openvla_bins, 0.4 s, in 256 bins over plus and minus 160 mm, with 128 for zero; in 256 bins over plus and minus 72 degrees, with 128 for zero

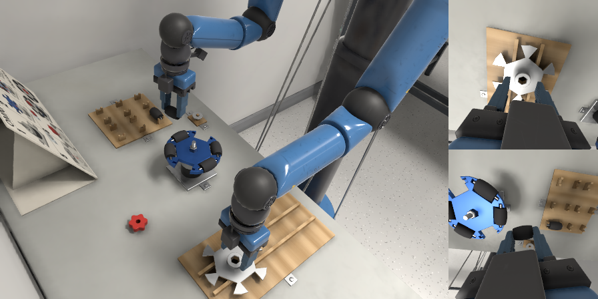R -134 -111 1007, -12 69 72, -84 -45 29, 39. L 27 222 817, -12 69 71, -64 -60 48, 52. Base. Camera 796, 11 -69 -71

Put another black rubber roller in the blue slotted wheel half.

182 155 116 129 116 116 82 128 128 128 128 128 128 141 128 128 128
